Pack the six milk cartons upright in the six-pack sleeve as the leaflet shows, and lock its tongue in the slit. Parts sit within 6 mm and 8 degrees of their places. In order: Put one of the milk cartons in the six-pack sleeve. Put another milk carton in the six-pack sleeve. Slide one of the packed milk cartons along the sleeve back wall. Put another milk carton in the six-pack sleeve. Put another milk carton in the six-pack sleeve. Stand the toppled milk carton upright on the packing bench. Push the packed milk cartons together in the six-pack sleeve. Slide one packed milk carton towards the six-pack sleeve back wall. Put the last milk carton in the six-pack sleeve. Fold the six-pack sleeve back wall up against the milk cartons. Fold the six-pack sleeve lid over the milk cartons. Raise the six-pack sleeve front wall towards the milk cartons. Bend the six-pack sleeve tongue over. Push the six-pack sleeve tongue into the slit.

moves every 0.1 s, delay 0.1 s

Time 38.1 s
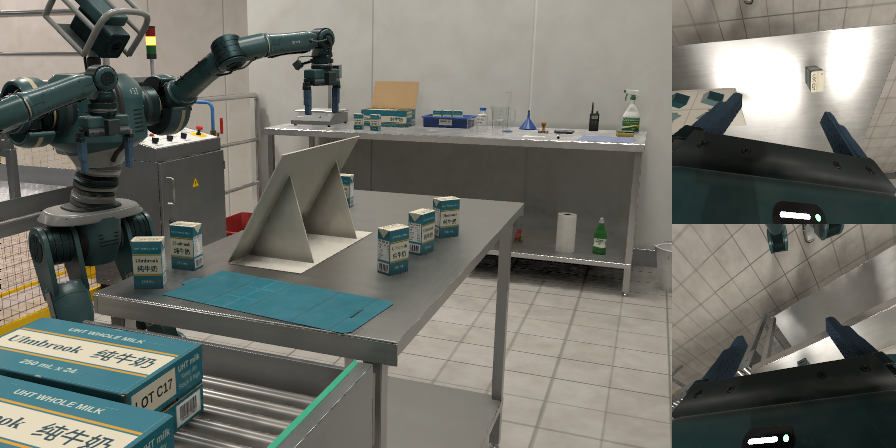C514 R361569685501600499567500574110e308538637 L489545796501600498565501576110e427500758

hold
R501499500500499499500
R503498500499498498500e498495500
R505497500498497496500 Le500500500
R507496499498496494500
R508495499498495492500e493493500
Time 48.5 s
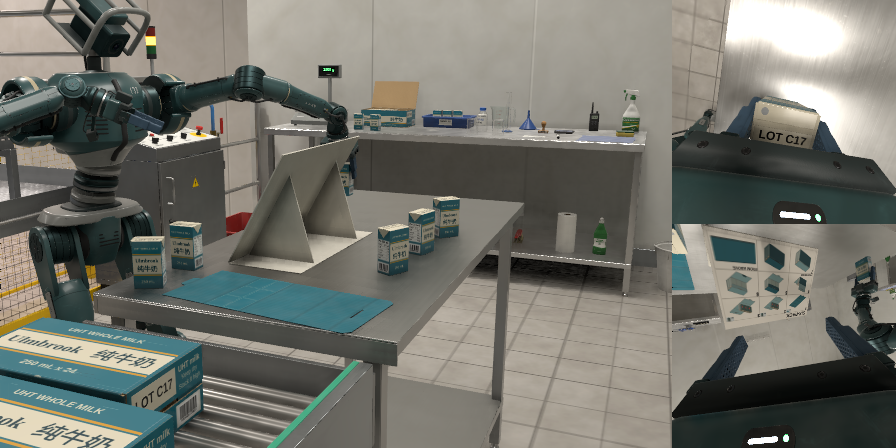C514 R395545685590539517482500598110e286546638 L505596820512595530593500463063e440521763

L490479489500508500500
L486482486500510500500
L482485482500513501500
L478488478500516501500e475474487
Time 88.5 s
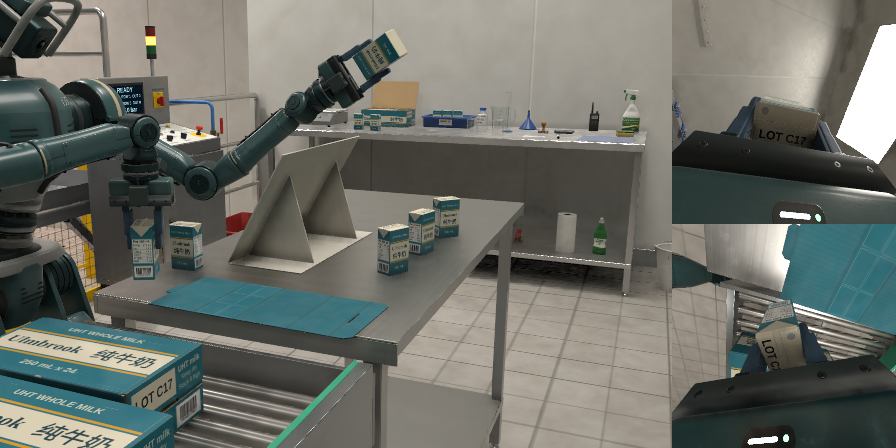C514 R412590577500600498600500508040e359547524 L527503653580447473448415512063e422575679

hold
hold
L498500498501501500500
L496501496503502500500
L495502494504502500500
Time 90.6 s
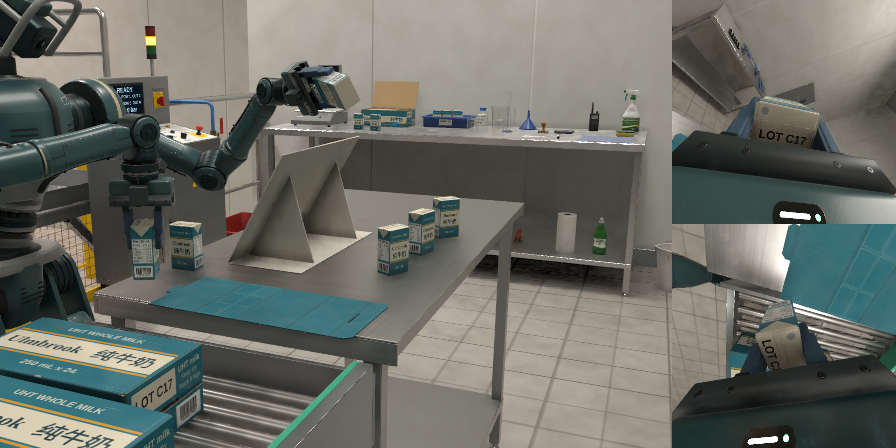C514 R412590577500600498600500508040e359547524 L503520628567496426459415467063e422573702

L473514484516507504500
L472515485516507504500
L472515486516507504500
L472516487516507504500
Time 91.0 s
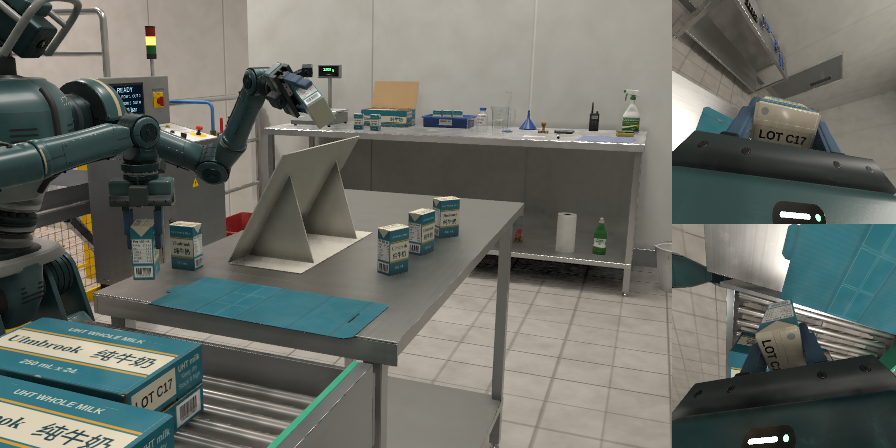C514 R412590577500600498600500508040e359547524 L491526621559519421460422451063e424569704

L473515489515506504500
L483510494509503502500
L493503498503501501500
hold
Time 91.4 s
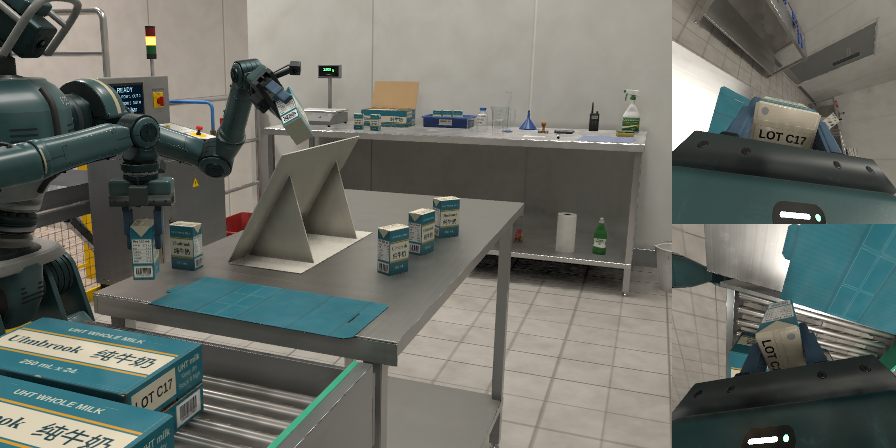C514 R412590577500600498600500508040e359547524 L483532617553535423460430441063e425566705

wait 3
L500499500
L500499499
hold
hold
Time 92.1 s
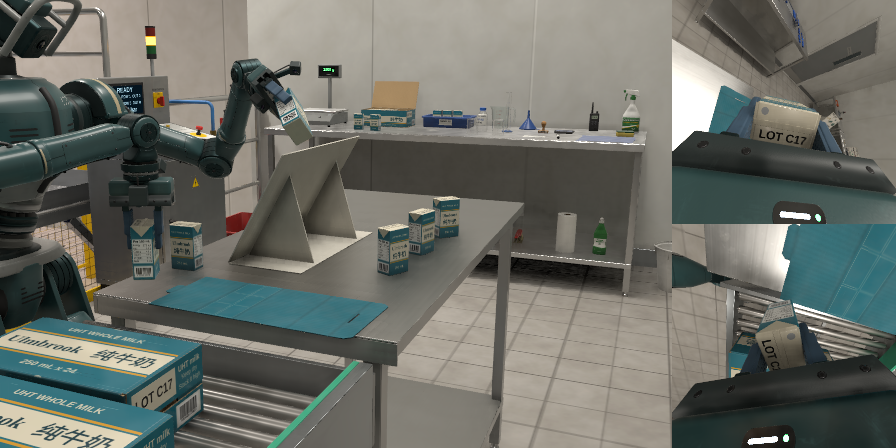C514 R412590577500600498600500508040e359547524 L483532617552535422461429441063e425565705

hold
L489507497506502501500
L477516494513504503500
L472520493517504504500
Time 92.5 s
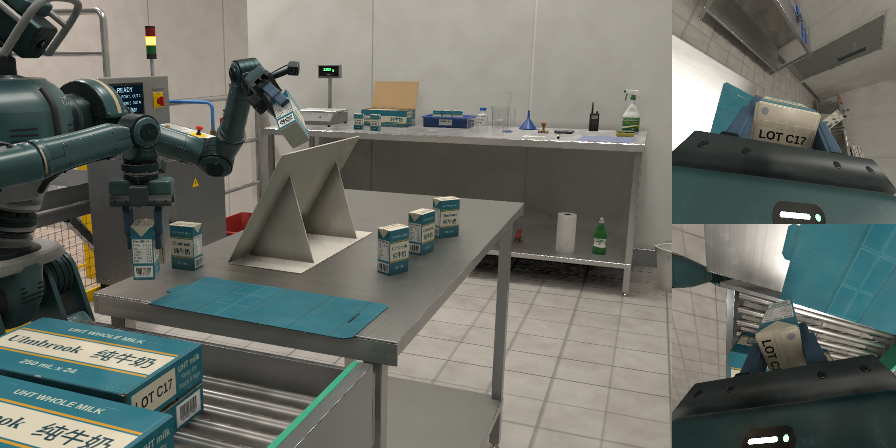C514 R412590577500600498600500508040e359547524 L478535616549543425460434436063e426564704

L473521494518504504500
L475522496517503503500
L478523497517503503500
L484523495517502502500
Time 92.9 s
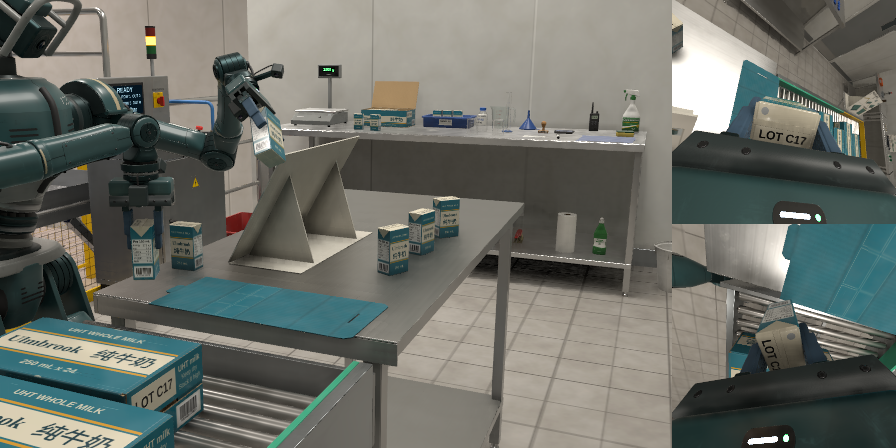C514 R412590577500600498600500508040e359547524 L468545614543564437460450423063e428560702

L490523493518501500500
L494523492518500498500
L496522493517500498500
L497522493517500498500
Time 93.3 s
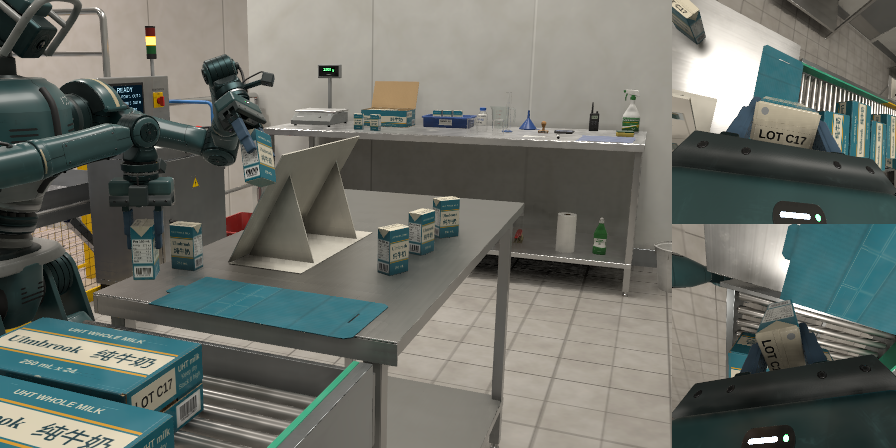C514 R412590577500600498600500508040e359547524 L465555611544578455460472413063e430556695

L497522492518500498500
L497523492517499498500
L498525491515500499500
L501532491512500502500
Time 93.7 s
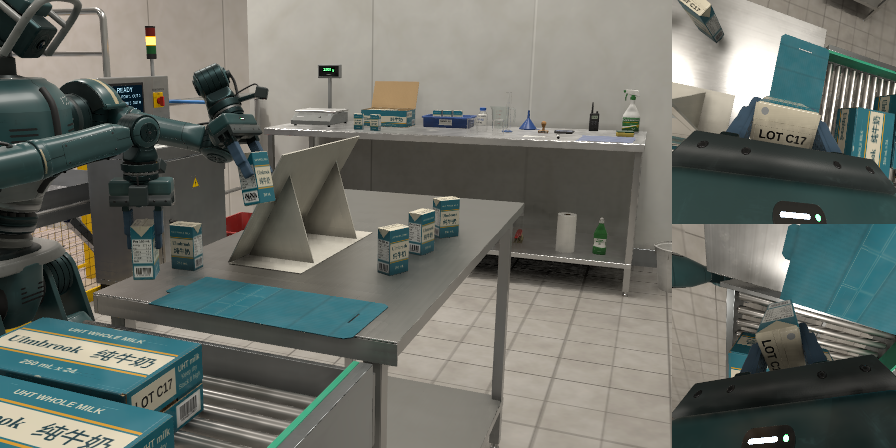C514 R412590577500600498600500508040e359547524 L464565608545586476460496409063e431554686

L503537490508500506500
L504539490505500507500
L505538491503500507500
L505535492503500507500
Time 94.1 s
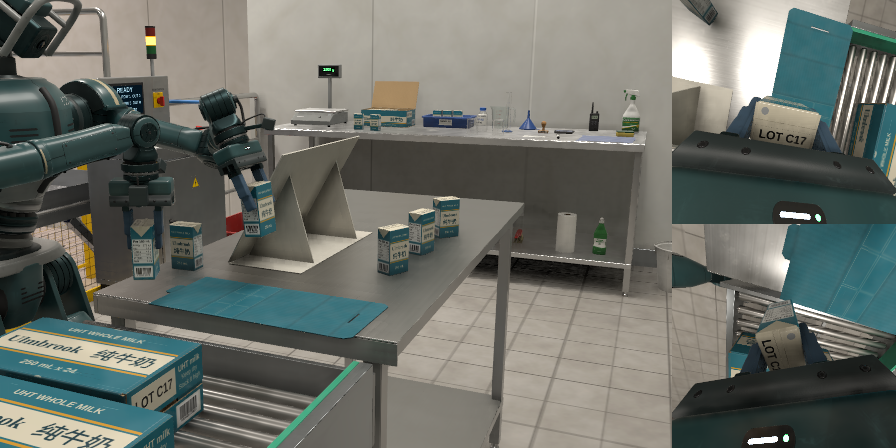C514 R412590577500600498600500508040e359547524 L465579604538591484460501409063e430556681

L504531493502500506500
L503527494501500504500
L503524496501500502500
L503521497
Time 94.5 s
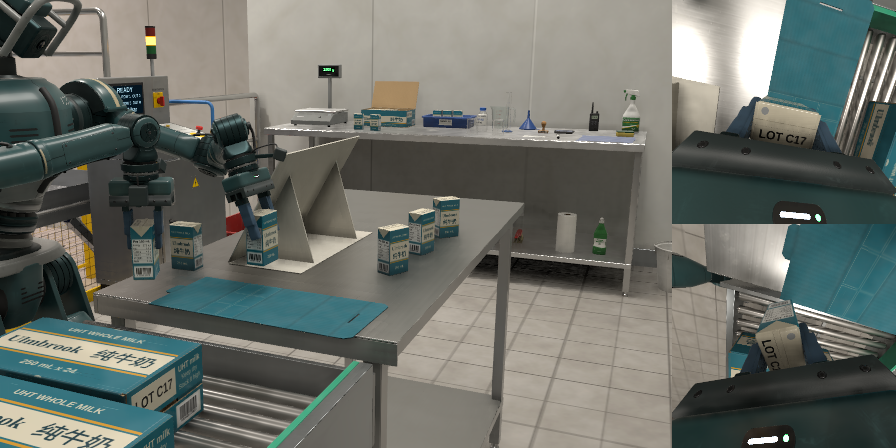C514 R412590577500600498600500508040e359547524 L468594601530594487460500409063e428562677

L503518498
L503514499
L502510500
L501505500
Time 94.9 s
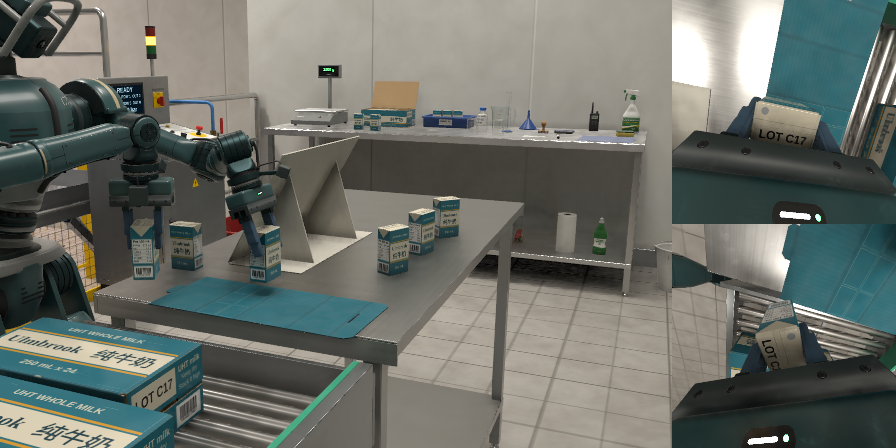C514 R412590577500600498600500508040e359547524 L469601601530594487460500409063e427564677

hold
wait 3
L500500500
L500502500500500501500
L499504500
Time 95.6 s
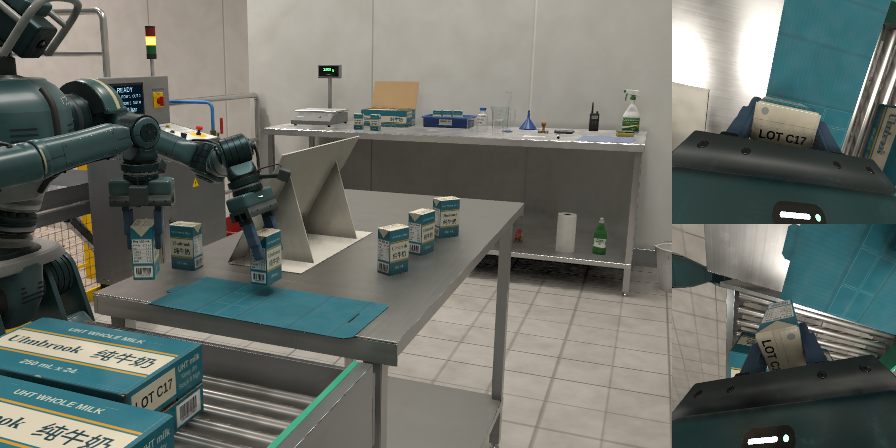C514 R412590577500600498600500508040e359547524 L469601601530594487460500408063e427564676

L499504500
L499505500
L500505500
L500505500
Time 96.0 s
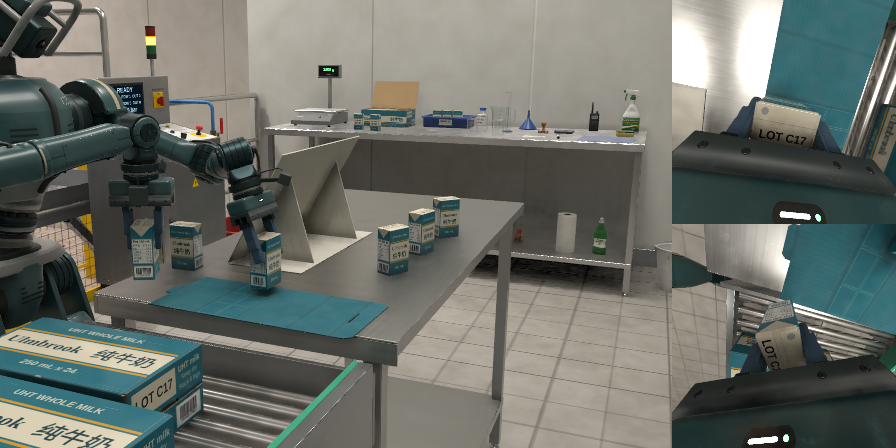C514 R412590577500600498600500508040e359547524 L469604600529595487460500409063e426566676

L500505500
L499505500
L500504500
L500502500
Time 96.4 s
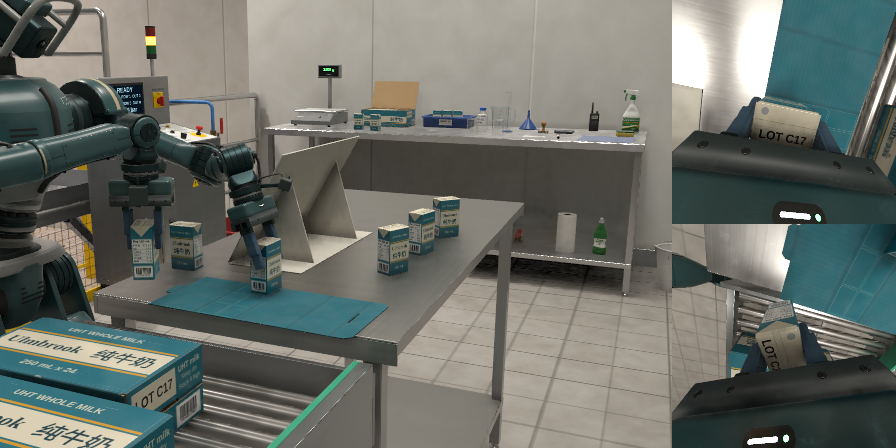C514 R412590577500600498600500508040e359547524 L469606600529595487460500408063e426566677

L500501500
L499501500
hold
L500499500
hold
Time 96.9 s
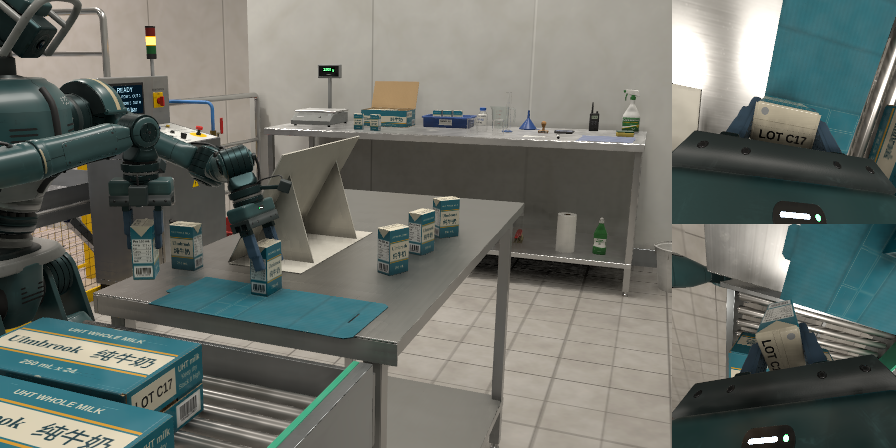C514 R412590577500600498600500508040e359547524 L469607600530595487460500409063e426567676

hold
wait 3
L499500500500500500515
hold
hold
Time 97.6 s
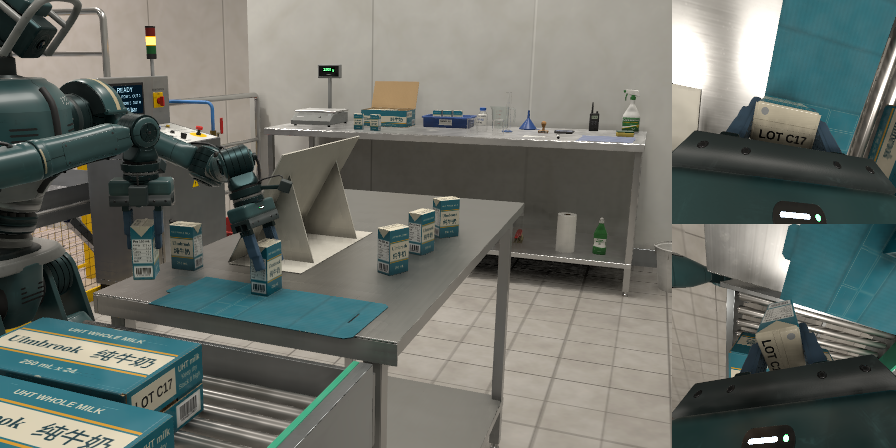C514 R412590577500600498600500508040e359547524 L469607600530595487460500409071e426567676

hold
hold
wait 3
L501501501
hold
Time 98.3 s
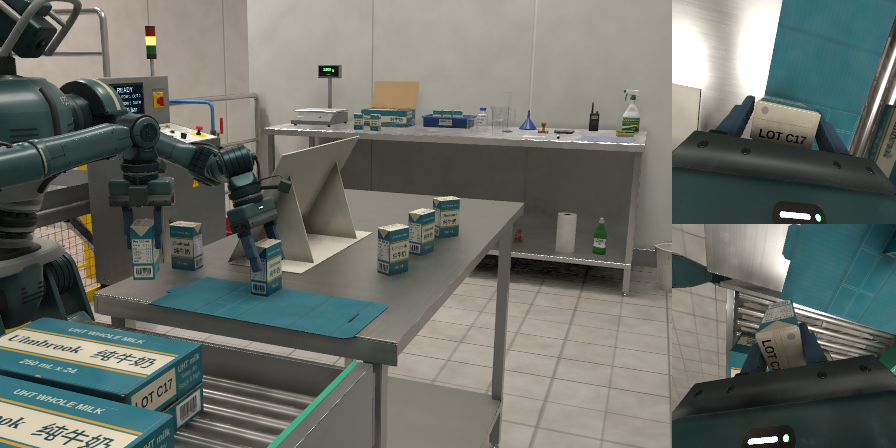C514 R412590577500600498600500508040e359547524 L469607600529595487460500409078e426567676

hold
hold
L497491501
L493480503
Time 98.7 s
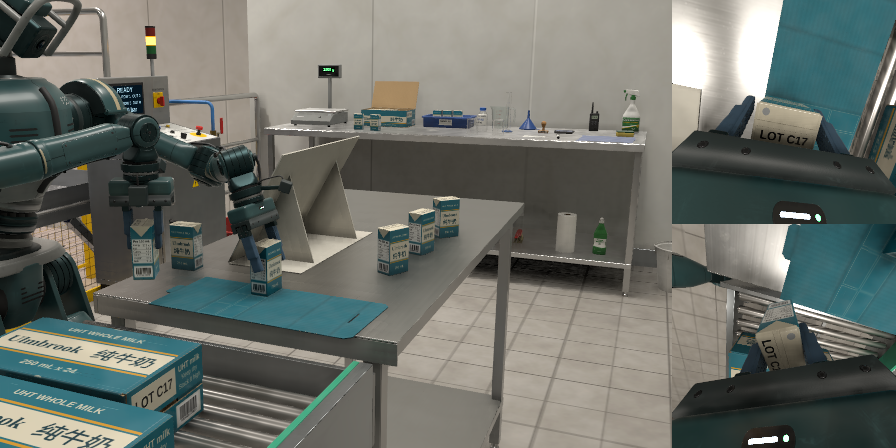C514 R412590577500600498600500508040e359547524 L469606601529595487460500409078e426566677

L490466505
L487459509500501499500
L485462517498502496500
L484470527496503493500
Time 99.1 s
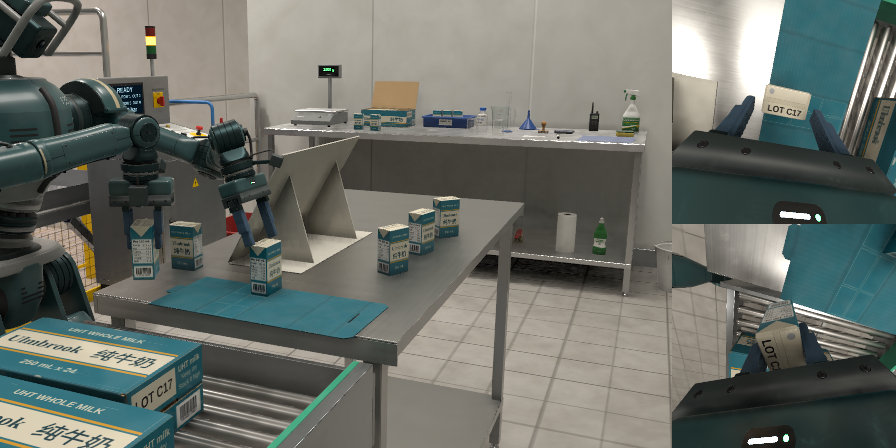C514 R412590577500600498600500508040e359547524 L464592603531594486458500409078e428563679

L483477537494505490500
L482482542493506488500
L483485543493506487500
L484487540494506488500
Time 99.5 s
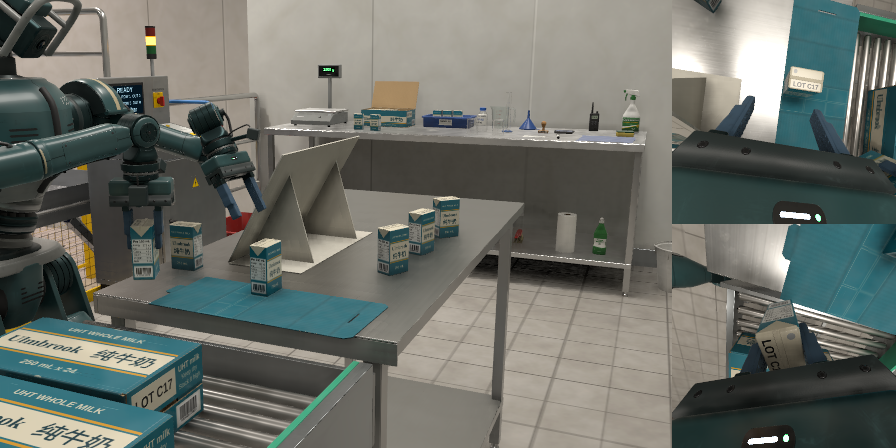C514 R412590577500600498600500508040e359547524 L456582621546585474451499413078e426563704

L487489532495505490500
L490492523496504493500
L495496512
hold
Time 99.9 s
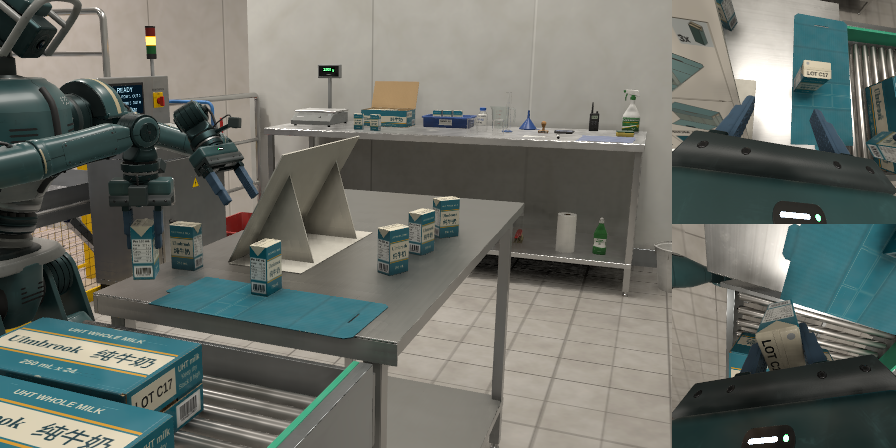C514 R411590578500600498600500508040e359547524 L452578631553578466446500416078e421563719

hold
hold
hold
R507500499500503500500
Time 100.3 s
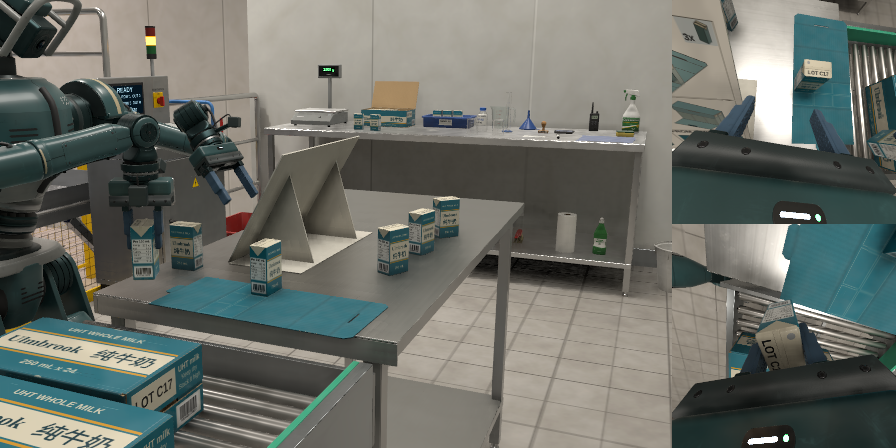C514 R412590577500600498600500508040e359547524 L452578631553578467446500416078e421563719

R517501497500507500500
R527503496500512500500
R535504496500515500500
R540504496499517500500
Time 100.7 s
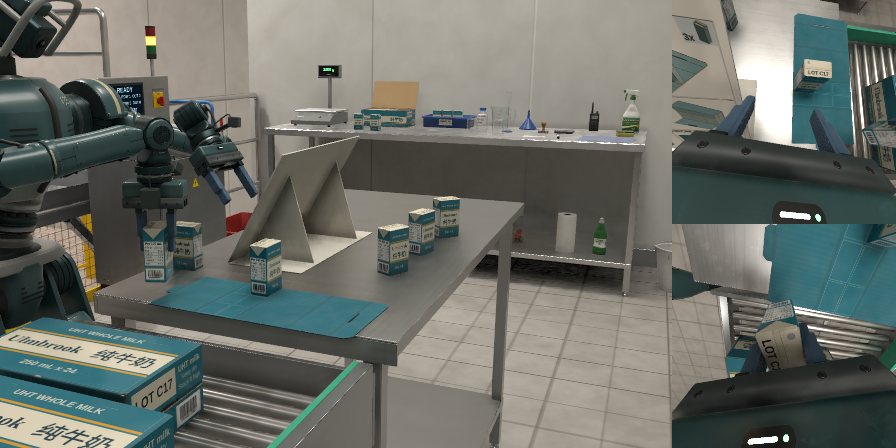C514 R420591576499600499600501495040e362547527 L452578631553578467446500416078e421563719

R542504495499518499500
R542504494500518499500
R542505493500517499500
R540509492499515499500
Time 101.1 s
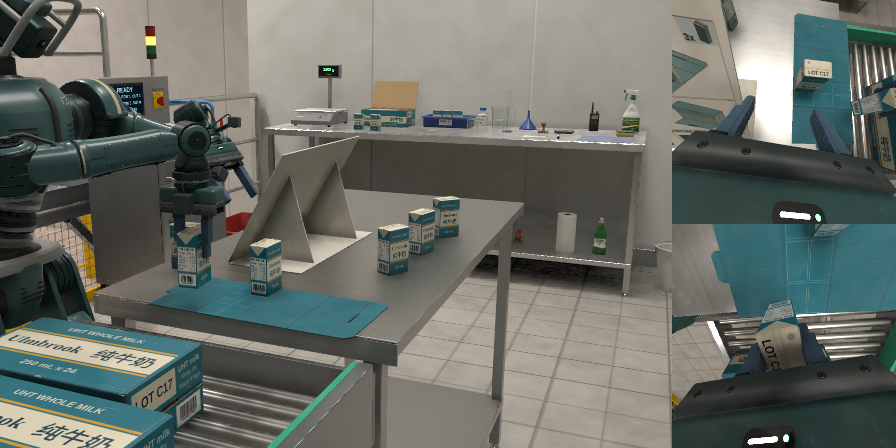C514 R440594574498600499594501467040e373546540 L452578631553578467446500416078e421563719

R537513492499511499500
R528515492500506499500
R518513493
R508508495
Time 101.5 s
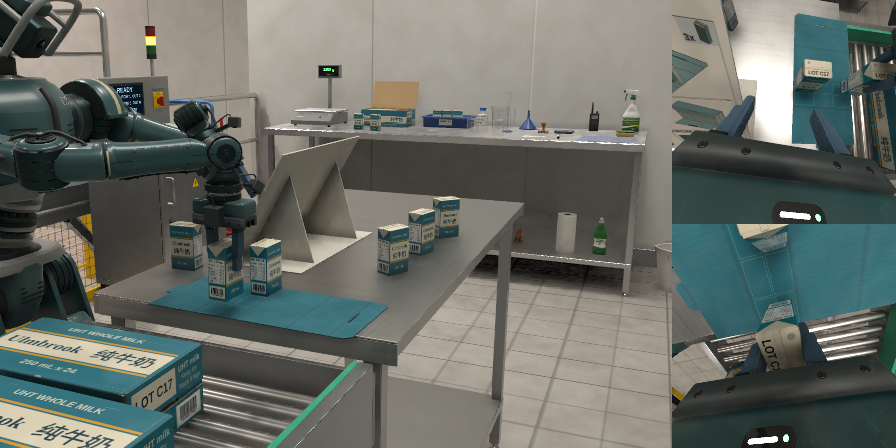C514 R452600571499600499590501457040e379546551 L452578631553578467446500416078e421563719

hold
hold
R500499500
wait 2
R500500501
R500501502
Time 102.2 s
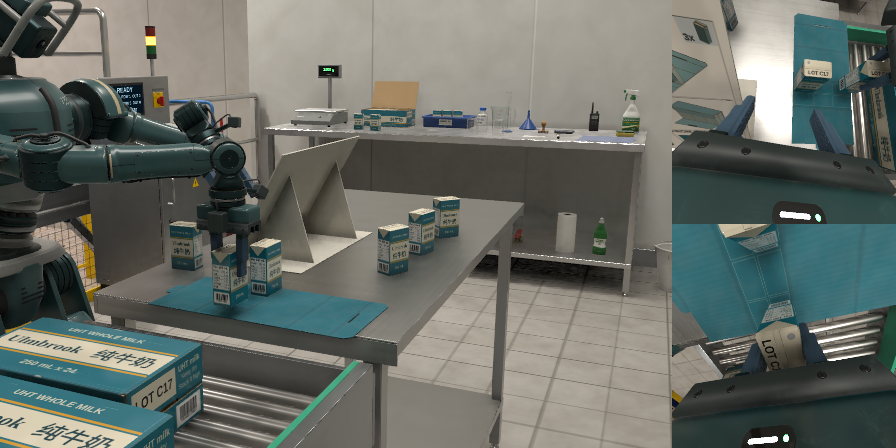C514 R453600570499600499590500457040e380547552 L452578631553578467446500416078e421563719

R501503502
R501504502
R501505502
R500505502
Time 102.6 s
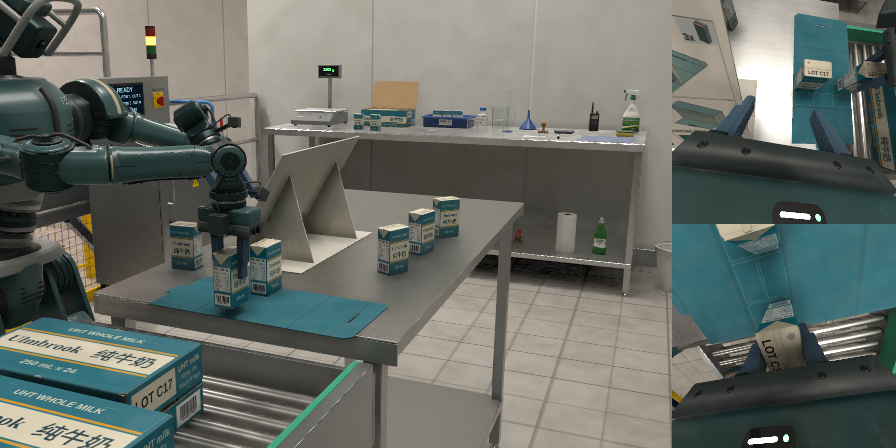C514 R453602571499600499591500457040e380547553 L452578631553578467446500416078e421563719

R500504501
R500504500
R500505500
R500505500
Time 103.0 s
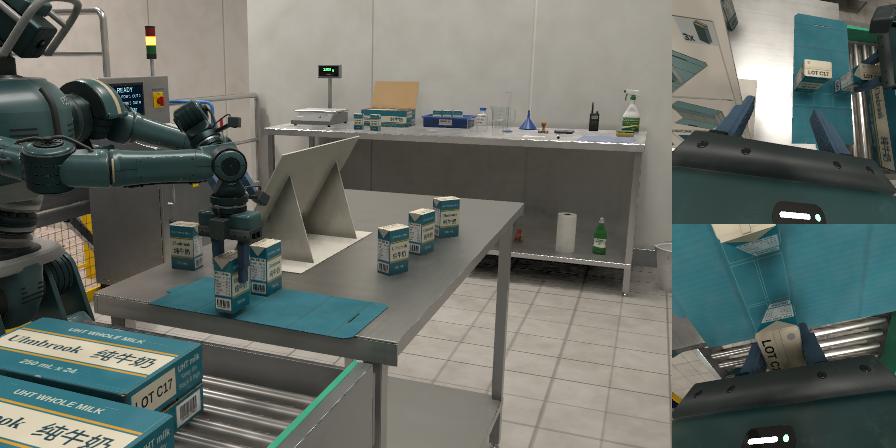C514 R453604572499600499590500457040e380549553 L452578631553578467446500416078e421563719

R500504500
R500503500
R500499500
hold
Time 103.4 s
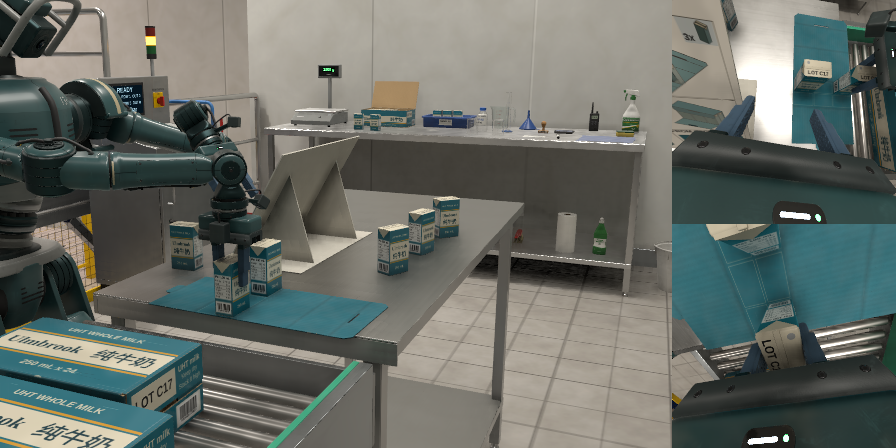C514 R453606572499600499590500457040e380549554 L452578631553578467446500416078e421563719

hold
hold
hold
hold
R500500500500500500518
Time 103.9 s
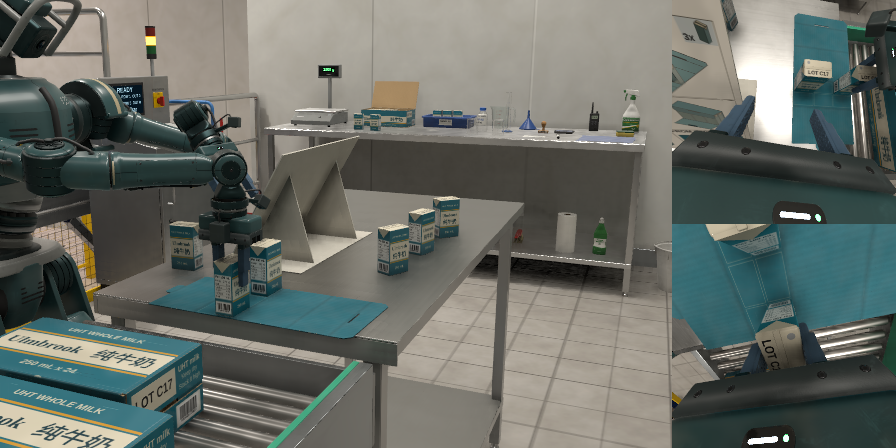C514 R453606572499600499590500457040e380549554 L452578631553578467446500416078e421563719

hold
hold
hold
hold
